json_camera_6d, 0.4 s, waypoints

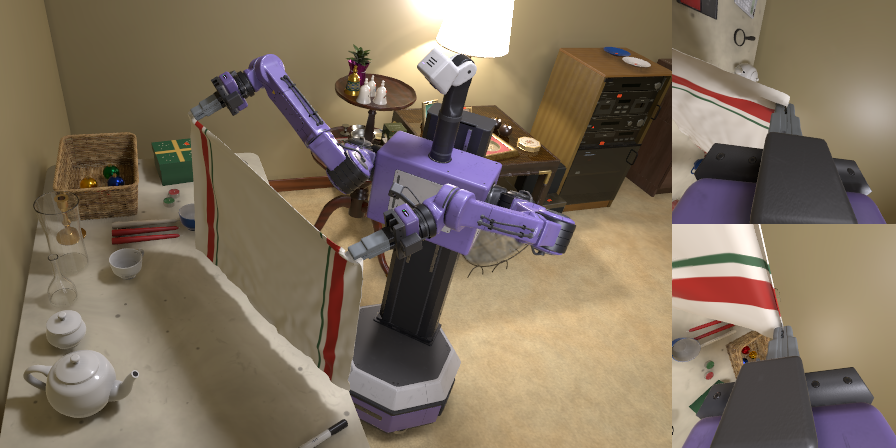R -354 -283 1410, -84 54 -8, -29 -57 -77, 2. L 39 55 1031, -90 42 -15, -16 -63 -76, 2. Camera 1119, 10 -80 -60
{"right": {"position": [-0.354, -0.283, 1.410], "rotation": [0.458, 0.620, -0.637, -0.290, -0.573, -0.766], "gripper": 0.002}, "left": {"position": [0.039, 0.055, 1.031], "rotation": [0.412, 0.659, -0.629, -0.162, -0.627, -0.762], "gripper": 0.002}}

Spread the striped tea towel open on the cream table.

{"right": {"position": [-0.356, -0.283, 1.413], "rotation": [0.451, 0.623, -0.639, -0.292, -0.573, -0.765], "gripper": 0.000}, "left": {"position": [0.039, 0.057, 1.031], "rotation": [0.419, 0.658, -0.626, -0.163, -0.623, -0.765], "gripper": 0.000}}
